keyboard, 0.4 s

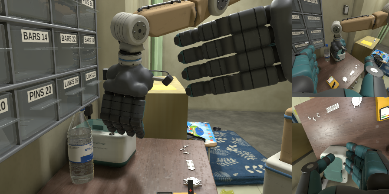R -45 217 682, -2 97 23, -31 22 -93, 36, tips 0 -32 180, 43 29 183, 14 29 183, -14 29 183, -43 29 183. L 146 19 463, -64 24 73, 73 -10 68, 156, tips 0 97 180, 43 -93 183, 14 -93 183, -14 -93 183, -43 -93 183. Camera 361, 0 20 98, 100 0 0

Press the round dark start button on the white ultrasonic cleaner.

R> a2 r20 k8 e13 l4 L> w1
